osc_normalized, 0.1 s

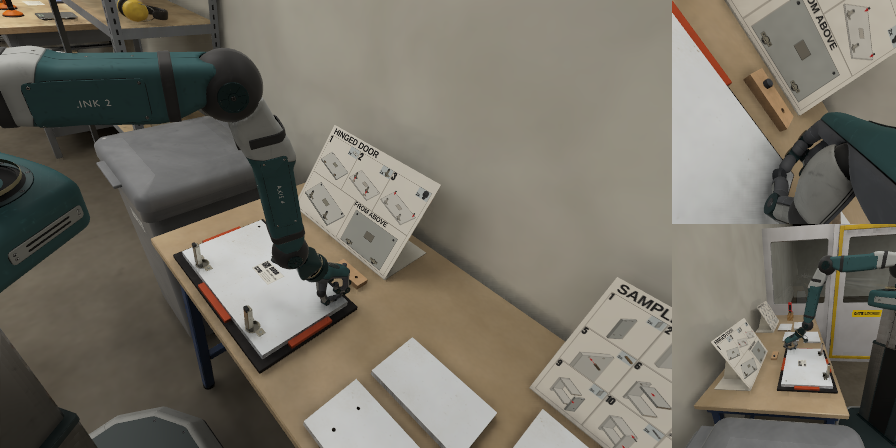R 397 -456 827, -13 -24 -96, 82 -57 3, 2, tips 17 33 106, 18 57 108, 7 45 63. Base. Camera -227 -545 1562, 77 14 -62, 26 -96 10

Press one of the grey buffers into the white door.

[0.000, 0.000, 0.006, 0.000, 0.000, 0.000, 0.99, 0.000, -0.006, 0.006, -0.006, 0.019, 0.019, 0.000, 0.000, 0.000, 0.000, 0.000, 0.000]
